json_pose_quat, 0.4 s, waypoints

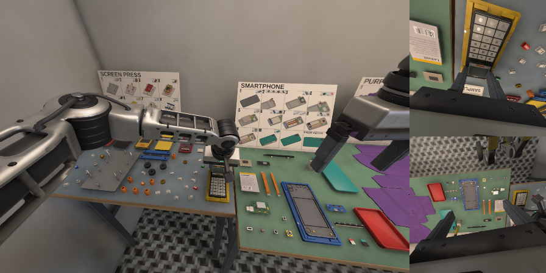R 289 -277 250, 0 0 -100, 0 100 0, 110. L 462 -66 36, 26 0 -96, 14 99 4, 43. Base. Camera 127 -3 442, 80 -3 -60, -3 -100 0
{"right": {"position": [0.289, -0.277, 0.250], "rotation": [0.000, 0.000, -1.000, 0.000], "gripper": 0.110}, "left": {"position": [0.462, -0.066, 0.036], "rotation": [0.132, 0.070, 0.989, 0.008], "gripper": 0.043}, "base": [0.000, 0.000, 0.000]}

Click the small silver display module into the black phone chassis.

{"left": {"position": [0.463, -0.068, 0.034], "rotation": [0.132, 0.074, 0.988, 0.008], "gripper": 0.029}}
